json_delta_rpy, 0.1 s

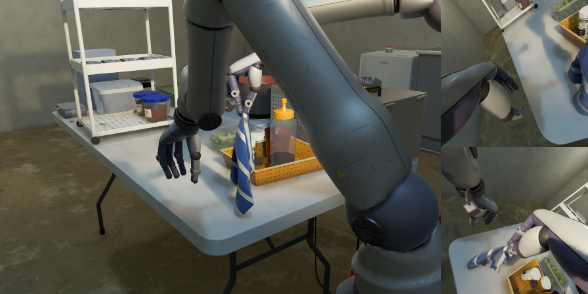R 514 272 273, 3 7 -100, 52 85 8, 0, tips 17 42 138, 23 55 138, 6 53 138, -12 53 134. L 468 423 134, -4 -7 -100, -89 -45 6, 43, tips 17 -22 137, 25 -81 138, 5 -82 138, -15 -82 134. Camera -368 519 481, 93 -20 -32, -22 -98 -3

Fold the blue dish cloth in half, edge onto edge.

{"right": {"position": {"x": -1.5, "y": 4.0, "z": -0.9}, "rotation": {"roll": -0.4, "pitch": 0.0, "yaw": 2.5}}, "left": {"grip": 0.41}}
